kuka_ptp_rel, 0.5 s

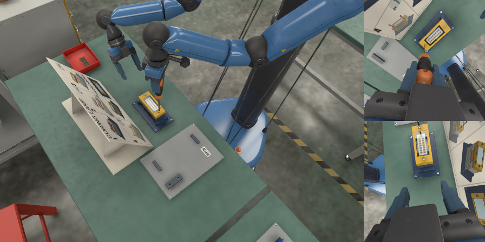R joints 26 21 67 32 -103 -113, 512 -296 952, 0 57 -82, 100 0 0, 68. L joints -36 34 77 -1 -110 -22, 522 -99 1079, 1 1 -100, -84 -54 -1, 31. Torso joints 845. Base. Camera 844 347 1824, -35 -34 -88, -76 65 5

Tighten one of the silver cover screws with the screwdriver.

L: PTP_REL {A1 0.28, A2 0.39, A3 -0.78, A4 0.46, A5 -0.06, A6 45.65}
L: GRIP(0.5)
